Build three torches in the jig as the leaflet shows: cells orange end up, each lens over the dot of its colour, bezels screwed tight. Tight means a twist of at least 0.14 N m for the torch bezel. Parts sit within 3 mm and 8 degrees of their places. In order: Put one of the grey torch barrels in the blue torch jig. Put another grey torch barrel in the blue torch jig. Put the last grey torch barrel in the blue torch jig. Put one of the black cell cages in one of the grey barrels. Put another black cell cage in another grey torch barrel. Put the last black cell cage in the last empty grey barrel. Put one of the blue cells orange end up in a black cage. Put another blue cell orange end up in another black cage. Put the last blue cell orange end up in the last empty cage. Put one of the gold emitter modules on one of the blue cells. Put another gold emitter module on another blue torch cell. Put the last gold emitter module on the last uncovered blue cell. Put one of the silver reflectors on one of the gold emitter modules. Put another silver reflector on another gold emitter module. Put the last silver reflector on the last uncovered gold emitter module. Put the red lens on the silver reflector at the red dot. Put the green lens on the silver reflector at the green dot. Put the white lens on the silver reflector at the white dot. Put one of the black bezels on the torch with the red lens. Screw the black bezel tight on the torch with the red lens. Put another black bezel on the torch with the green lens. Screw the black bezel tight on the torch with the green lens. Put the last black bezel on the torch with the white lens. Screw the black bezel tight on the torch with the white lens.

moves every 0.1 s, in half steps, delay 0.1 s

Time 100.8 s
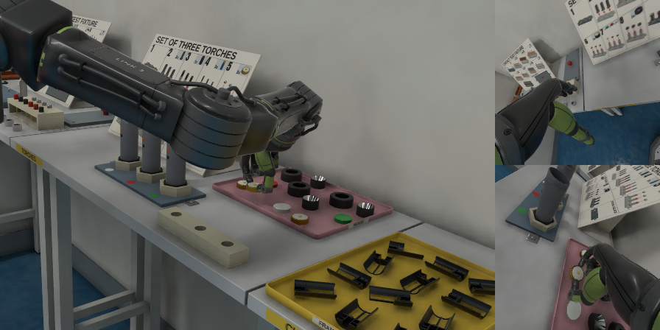C517 R511591518500600500455500589017t517524607i517568608m506544565r491540558l479540552e492542431 L362558581500600500455500411096t515512623i521394624m504394625r487393622l472396602e274519567

R472410501e510460491
R462416502m500501499r499501499l500501499e508462492
R450428503e503470490
R440440505500498502500e501478490
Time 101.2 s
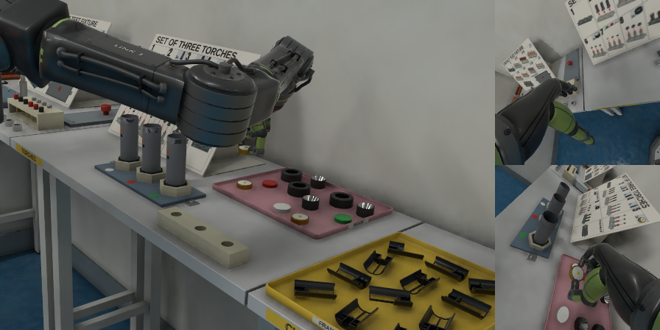C517 R501572519501600500454500589017t517524607i517568608m506545563r490541556l478541551e493534429 L362558581500600500455500411096t515512623i521394624m504394625r487393622l472396602e274519567

R428450506r500502499
R414460506
R406470509
R404484509
